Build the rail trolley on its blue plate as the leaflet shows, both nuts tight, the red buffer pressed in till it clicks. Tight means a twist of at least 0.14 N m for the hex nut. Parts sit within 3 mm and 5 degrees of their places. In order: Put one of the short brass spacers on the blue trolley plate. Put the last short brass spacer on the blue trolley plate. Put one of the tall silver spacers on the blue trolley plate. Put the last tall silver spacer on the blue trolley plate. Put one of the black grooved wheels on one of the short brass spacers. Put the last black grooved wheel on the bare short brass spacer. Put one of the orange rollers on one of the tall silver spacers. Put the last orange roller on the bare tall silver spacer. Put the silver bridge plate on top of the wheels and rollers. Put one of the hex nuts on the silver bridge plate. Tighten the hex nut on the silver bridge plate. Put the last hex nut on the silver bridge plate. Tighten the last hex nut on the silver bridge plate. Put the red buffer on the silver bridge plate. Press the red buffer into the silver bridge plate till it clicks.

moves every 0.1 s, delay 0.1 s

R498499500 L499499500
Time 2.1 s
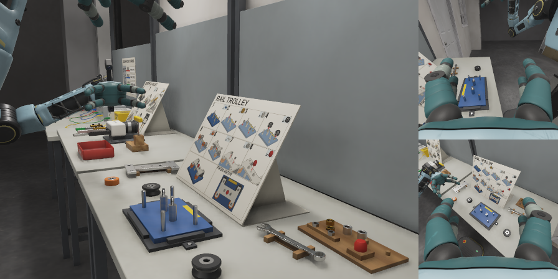C511 R471480400534550580590507458112t519434631i519566631m481566631r481434631e439519321 L442521486534508406406501466112t519566631i519434631m481434631r481566631e353540516

R498497500 L499497500
R499490500e500491500 L499491500e501491500
R499481500e500482500 L498482500e500482500
R499472500e501473500 L498472500e501474500
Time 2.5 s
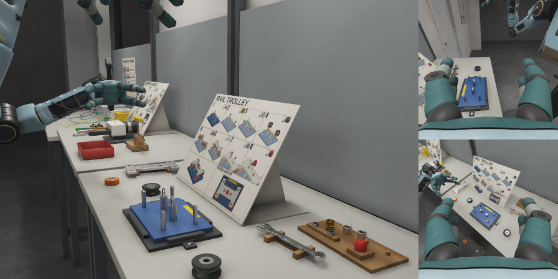C511 R471477400533550580590507458112t519434631i519566631m481566631r481434631e440516321 L442518486534508406406501466112t519566631i519434631m481434631r481566631e353538516

R498467500e502467498 L498466500e501471501
R498467500e502467498 L498467500e502471501
R498470500e501470499 L499470500e501472501
R498473500e500473500 L499473500e501473500
